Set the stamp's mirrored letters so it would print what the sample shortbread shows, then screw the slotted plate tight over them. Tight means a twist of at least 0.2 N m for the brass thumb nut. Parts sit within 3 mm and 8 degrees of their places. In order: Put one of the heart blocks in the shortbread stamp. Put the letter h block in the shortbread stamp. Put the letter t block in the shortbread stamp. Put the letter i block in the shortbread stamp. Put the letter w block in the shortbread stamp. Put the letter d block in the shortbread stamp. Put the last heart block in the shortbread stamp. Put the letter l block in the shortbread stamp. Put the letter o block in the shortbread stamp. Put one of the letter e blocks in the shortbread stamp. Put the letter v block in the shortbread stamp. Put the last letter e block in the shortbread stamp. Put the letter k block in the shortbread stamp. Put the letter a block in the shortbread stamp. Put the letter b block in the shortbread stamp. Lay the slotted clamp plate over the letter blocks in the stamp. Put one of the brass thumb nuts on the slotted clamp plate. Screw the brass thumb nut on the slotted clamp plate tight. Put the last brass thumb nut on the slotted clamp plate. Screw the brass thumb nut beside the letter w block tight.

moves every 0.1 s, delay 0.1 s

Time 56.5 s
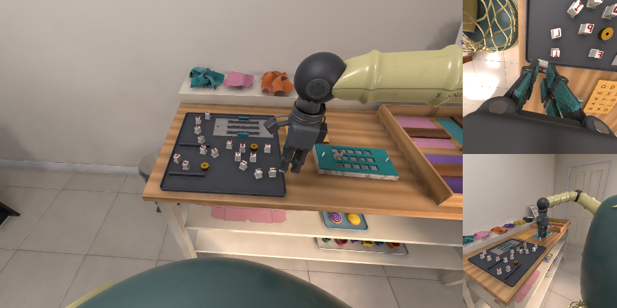C547 R542599342499600500523500597015e648524286

R559501523500496499500
R559500523500496499500
R559501524500495499500
R559502524501496499500
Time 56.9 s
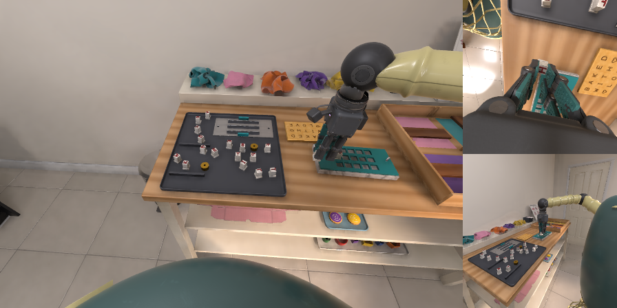C547 R568599351499600499517501599015e658531273

R559505524501496499500e517517479
R555509522500497499500e514518484
R540518516
R523524510
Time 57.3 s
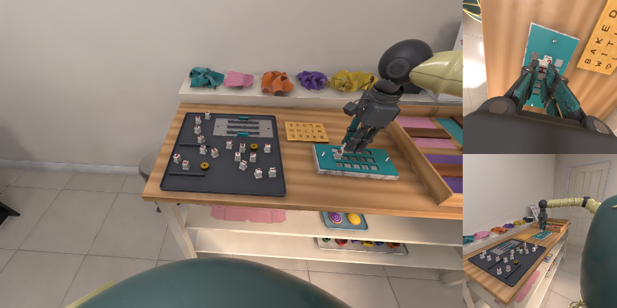C547 R590603360499600499513501599015e664538266

R509522505
R502516502
R500509500
hold
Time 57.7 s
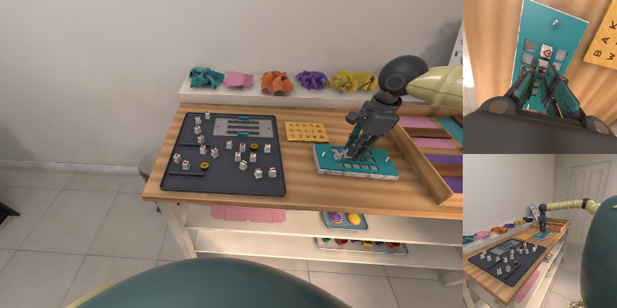C547 R593610362500600500513500599015e665541266

R499500500
hold
hold
hold
R500501500
